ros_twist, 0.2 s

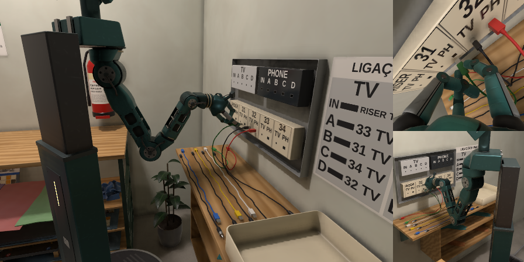R 475 -337 223, 57 -48 -67, -70 14 -70, 24, tips 0 30 106, 18 10 155, -9 5 153. Base. Camera -421 -826 493, 75 60 -30, 63 -78 1

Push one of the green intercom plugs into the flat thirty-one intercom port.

twist: {linear: {x: 0.000, y: 0.000, z: 0.000}, angular: {x: 0.00, y: 0.00, z: 0.00}}
gripper: {position: 0.009}
thumb: {thumb_x: 0.000, thumb_y: 0.000, thumb_z: 0.000}
index: {index_x: 0.000, index_y: 0.000, index_z: 0.000}
middle: {middle_x: 0.000, middle_y: 0.000, middle_z: 0.000}
cmd_vel: {linear: {x: 0.000, y: 0.000}, angular: {z: 0.00}}
